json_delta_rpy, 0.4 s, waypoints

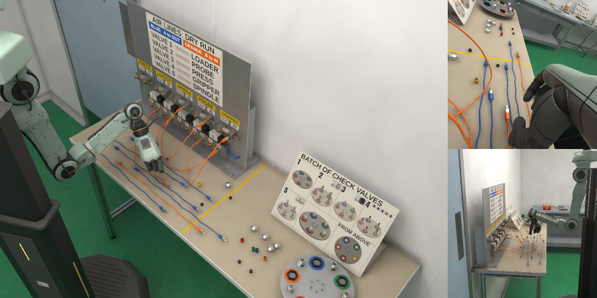R 335 -325 106, 16 -14 -98, -85 -53 -6, 20, tips 23 29 129, 23 84 130, 8 53 90, -14 48 80. Base. Camera -844 -903 1464, 69 18 -70, 25 -97 0

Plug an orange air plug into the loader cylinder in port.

{"arm": {"position": {"x": 0.6, "y": 0.0, "z": -60.8}, "rotation": {"roll": -2.6, "pitch": -1.6, "yaw": -21.8}, "grip": 0.17, "thumb": {"thumb_x": 0.0, "thumb_y": 0.2, "thumb_z": -0.2}, "index": {"index_x": 0.2, "index_y": -0.6, "index_z": 0.3}, "middle": {"middle_x": 0.0, "middle_y": 0.3, "middle_z": 0.2}, "ring": {"ring_x": -0.8, "ring_y": 0.0, "ring_z": 0.2}}}
